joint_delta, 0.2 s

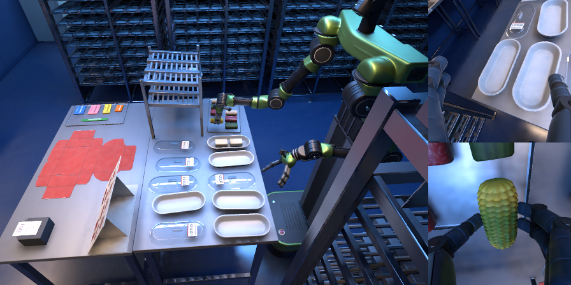R joints 17 22 64 -38 -72 -91, 607 -438 80, 16 1 -99, 7 100 2, 40, tips 0 -28 145, 12 29 147, -12 29 147. L joints -6 -44 141 10 -45 81, 380 249 264, 73 46 -51, 32 -88 -35, 126, tips 0 75 145, 12 -74 147, -12 -74 147. Torso joints 773. Base. Camera 720 1053 1289, -4 -72 -69, -100 6 0

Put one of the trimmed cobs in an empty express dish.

R455435641505418480485t500509498i500493499m500493499 L501500500502500498500 B500500500
